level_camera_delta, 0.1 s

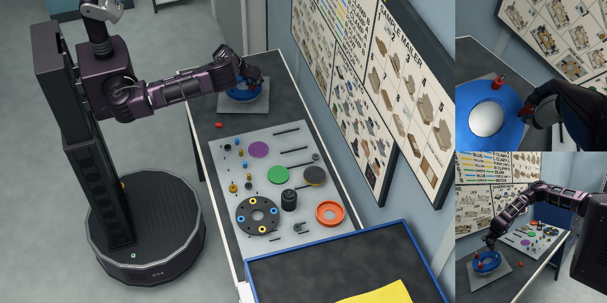R -5 1472 1487, 1 100 0, 99 -1 14, 12, tips 12 27 105, 20 51 105, 6 51 105, -8 35 48, -18 35 43. Base. Camera 1577, -5 78 62, 100 7 0

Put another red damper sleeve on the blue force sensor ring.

R501509499500500500488t501509497i500496498m499497499r500500500l500500500 B500500500
